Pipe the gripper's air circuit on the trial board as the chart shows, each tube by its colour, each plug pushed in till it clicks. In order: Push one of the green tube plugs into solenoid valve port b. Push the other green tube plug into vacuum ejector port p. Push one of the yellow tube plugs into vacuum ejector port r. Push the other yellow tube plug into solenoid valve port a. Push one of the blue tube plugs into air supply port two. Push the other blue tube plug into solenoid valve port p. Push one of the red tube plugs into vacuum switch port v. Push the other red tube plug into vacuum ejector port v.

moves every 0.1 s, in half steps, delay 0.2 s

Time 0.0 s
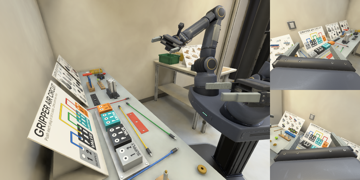C525 R531520418432507427431458560110e635483492 L554544333402507520521518596110e639476355

hold
B501497505
B503489517
R500500503 B506478533
B509468548
B512460560
L498498504 B513456565
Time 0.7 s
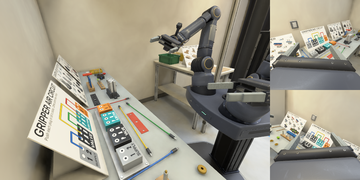C525 R529520417438507422427458555110e629483496 L558545333401507513514518597110e640476360

B514455568
B513457566
B511462557
B509469546
B506479532
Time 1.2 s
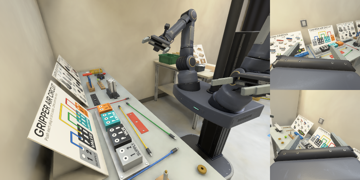C525 R520521414458507409416458536110e599483514 L568544339401507489490518598110e642476384

B503490517
hold
hold
hold
hold
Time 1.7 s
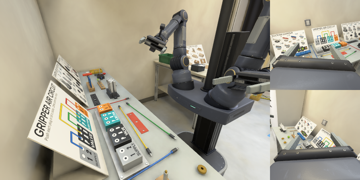C525 R518520411466507406414458529110e585483519 L571545341402507481482518597110e641476394

hold
hold
R503500500504508499460 L482494489503492497460
R507502502510516499460 L461488478507482493460
R510502505514522498460 L445484475511474488460
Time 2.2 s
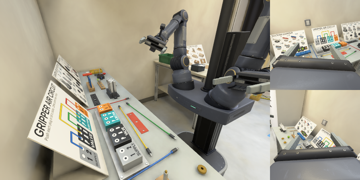C525 R518521412465507407414458529110e585483519 L571544341402507480482518597110e641476394

R508506506519524497460 L436484471513470485500
R508508506520524495460 L432486472515470484460
R507512505523524495460 L426488472518472481460
R505516506526522496468 L427494479520478477460
R502518509527518494500 L426500486521484473469
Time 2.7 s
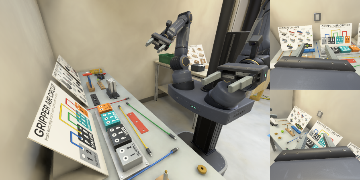C525 R520522413447522418420456540051e594484521 L554541333411523459461511591064e645477402

R498518510527514494500 L429508496520494471500
R494522511529512496500 L436516507520502471500
R489526512533508497500 L447524513516512470500
R485530513533504497500 L459528518511518471500
R482534516533502497500 L470534524510524472500
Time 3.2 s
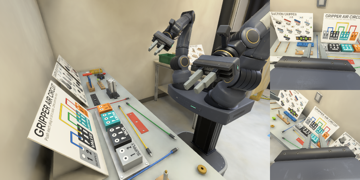C525 R519528415437544436424448539026e598484517 L536543332424551460456505590026e643476388

R478534517533498497500 L480536529506526473500
R478534517534496499500 L487536531501528475500
R475538517533494500500 L491536529500528476500
R474538518531492499500 L496538528500528476500
R471540518531492499500 L499538528498528477500
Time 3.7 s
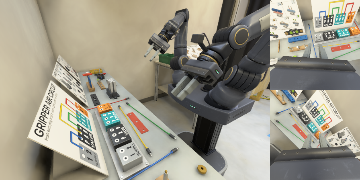C525 R514537419439563452422441521026e586481515 L529553339433572480480509598026e639479367

R471542518531490502500 L501540528495530477500
R471542518531490502500 L504540529495530477500
R471542518531490502500 L509538527494528476500
R469542517531490502500 L509538525493526477500
R469544517531488502500 L509540525491528478500
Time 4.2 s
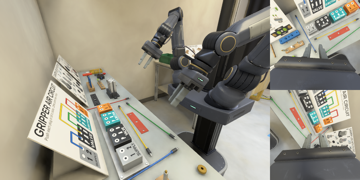C525 R505549424443575468421438496026e573479510 L529564346447585494510514599026e633483357

R471546518528488501500 L511540525490528477500
R469550520531490502500 L513542526489526475500
R469552520531490502500e430516477 L513542523489524475500
R468552518530490500500 L513542520489524475500
R469554520530490500500 L513540520487524477500
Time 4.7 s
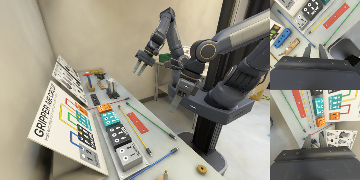C525 R497562429445582485424443470026e557481505 L532575353466594496538517591026e624487349

R471558518531490499500 L513542520486524475500
R471562518533492497500 L513542518484522474500
R471564518531494496500 L512542516484522474500
R474566518533494495500 L512544516484520474500
R478566517532496493500 L513544515483518472500
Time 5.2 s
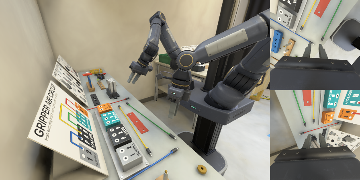C525 R488578434447585505426457448026e539487497 L535587358487598488561517578026e611492344

R481566515529498490500 L514544512482518471500
R485562513525500489500 L509544510482516471500
R491556511523502487500 L508542509482514471500
R494556511523502487500 L510542508483512469500
R495556510522502486500 L510542505483508469500
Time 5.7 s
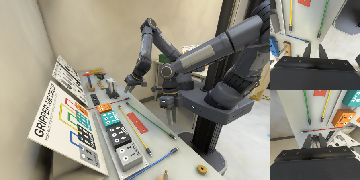C525 R482596438455585526424479438026e523497485 L538599361510596473576510564026e591499344

R498546507518502487500 L506536503484506474500
R501538507513504488500 L504528502487504480500
R503520503507502493500 L504514502492502488500
hold
R503498500500500500500
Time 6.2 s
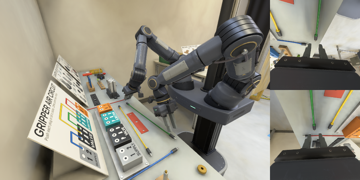C525 R481609440467585541421499438026e513508475 L539609361529586459581500558026e573510349

hold
L500500500
hold
hold
R503496500
hold
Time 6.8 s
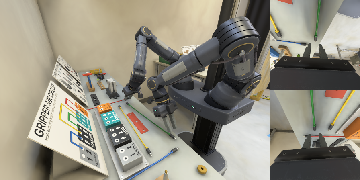C525 R481609440467585542421500438026e513509474 L539609361530586458582500558026e572510349

hold
hold
R501524499500504500500 L503522503500498500500
R501544499500506500500 L503542503500496500500
R501542499 L501540501
R503524500 L501524501
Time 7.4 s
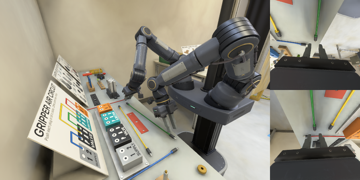C525 R481610440468585542421500439026e512510474 L539610362530586458581500558026e571511349

R504516502 L504518502
R501514501 L501516501
R500510500
L500502500
hold
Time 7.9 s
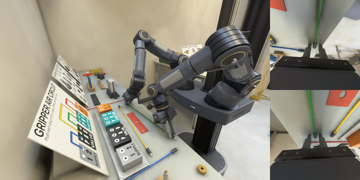C525 R481618439468585543420500440026e510515471 L539618362531586459580500559026e567516349

R503498500500500500474 L503500500500500500474
hold
hold
hold
hold
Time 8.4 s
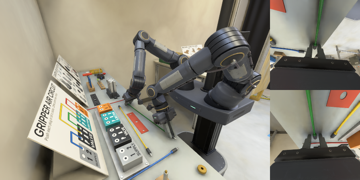C525 R481619439468585543420500440026e509515470 L539619362531586459580500559013e567516349

hold
R501496501499500499500 L501496501501500501500
R503486500489500491500 L501486501511500509500
R503476500477500483500 L501474501522500518500
R504464499470500479500 L500464503529500523500
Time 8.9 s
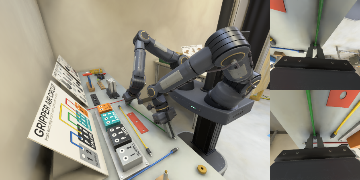C525 R481618439470586542420501440012e509515471 L539618362530587460581500559013e567516349

R504460496473500479500 L498462504527500521500e570472458
R502474496482500486500 L497474503518500514500
R501490499
hold
hold
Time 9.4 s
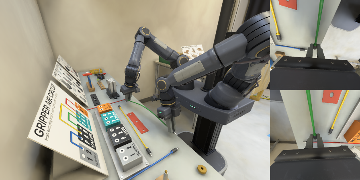C525 R482611439483596522420500440012e512509486 L539611362515596478581500559013e583509340

hold
hold
L504498502
R503500503
hold
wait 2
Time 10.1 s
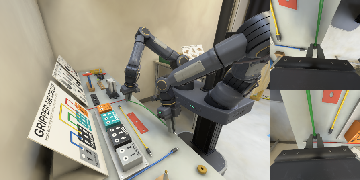C525 R482611439483596523420500440012e512509486 L539611362516596478581500559013e583509340

R500494492493508501500 L493496501504494507500
R499490484486516505500 L483490502505490514500
R497486479481524506500 L474486502506486519500
R497486476478526509500e504498513 L469484501507484523500
R494484473475528509500e505496514 L466484501507482526500
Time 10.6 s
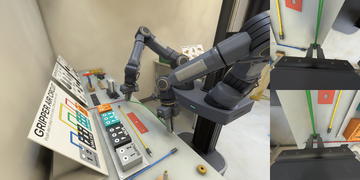C525 R481610437483597518415494447012e513509487 L536610363510598481577504563013e584508340

R496484474475528509500 L467482503507482526500
R494484473477528507500 L469482501507482526500
R494484473477528507500 L467484500510482526500
R494484476475528509500 L467482500509482525500
R494484476475528509500 L466482501507482526500
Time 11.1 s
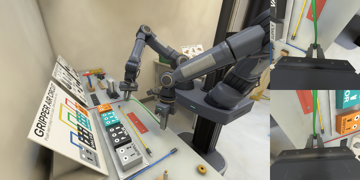C525 R479606429478598502406479473012e515506490 L527606363490599489563515576013e590505339

R494484476475528509500 L466482501507482526500
R493482474478528509500 L467482500509482525500
R494482473477528507500 L465482500509484525500
R493482471475528509500 L463482501510484526500
R491484473475526509500 L463484501510484526500
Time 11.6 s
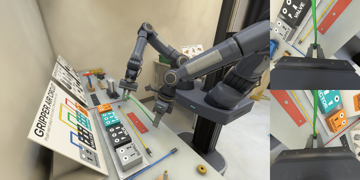C525 R477602422469594488405469505012e518503491 L518601363469595493545521587013e594502339

R493484471474526507500 L463484498509484525500
R490484468473524506500 L459484499510484526500
R490484466471524507500 L456484499510484526500
R489484464470524506500 L453486499511486527500
R491484460470520506500 L453486499511488527500
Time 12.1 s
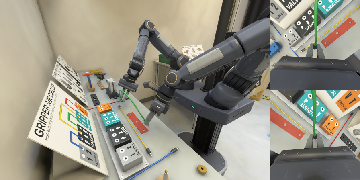C525 R474598414458587475412468535012e520500488 L506597363449586496526520594013e595500340

R487488455469518504500 L450488499511490527500
R487490450466514504500 L446490500514492528500
R483492445463510504500 L442494501516494526500
R483492440462504502500 L438496500517496528500
R483496437462498502500 L436498498516496529500
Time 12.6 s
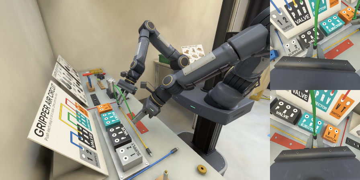C525 R470595402449575459421478557012e519500484 L492595363430571500513513598013e591503340

R482498435462496502500 L435498500516496529500
R478502431463496501500 L432502499513498523500
R472506431469496501500 L432510499509498519500
R472514445480496502500 L445516501505498512500
R478518461 L462518502
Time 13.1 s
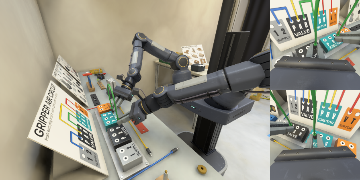C525 R465595384449557436420497560012e507518488 L474595363416554506509502600013e586526326

R488516481 L481514503
R496514493 L497514503
R500508500
R503502500 L501502501
hold
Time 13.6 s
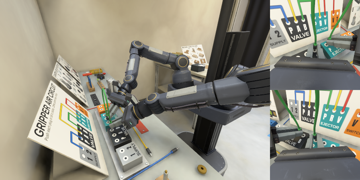C525 R460600377450553432420500559012e501530485 L467600363414550507508500600013e580537325

hold
R501500501 L503500500
R500502503499500501500 L501502501500500503500
R500506503 L501506501
R500508503 L501508501
R500508503 L503508503
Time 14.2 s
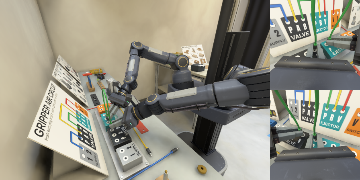C525 R460601377449552431420500559012e501532485 L467601363413550507508500600013e580539325

R501508501 L501508501
R503508500 L503506500
hold
hold
R501502501
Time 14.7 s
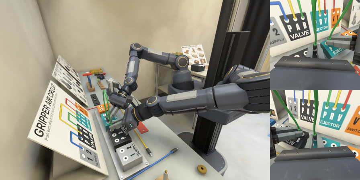C525 R460602377449552431420500560012e500535486 L467603363413549507508500600013e580542324

R501504501 L501504501
R501508501 L501510501
R501514501 L501516501
R503518500 L501518501
R503520500 L501518501
R503522500 L501522501
R500524500 L500524500
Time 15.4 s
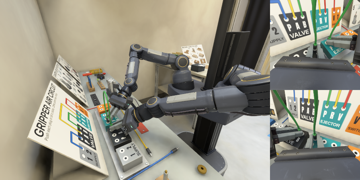C525 R460604377449551431420500560012e499536486 L467604363413548506508501600013e580544323

hold
hold
R503510500 L501510501
R503506500 L503504500
R503502500 L503500500
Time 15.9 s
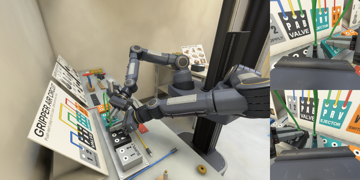C525 R460605377449551431420500559012e499538486 L467605363412548507508500600013e580546323

R501498501 L503496500
R501496501
hold
hold
hold
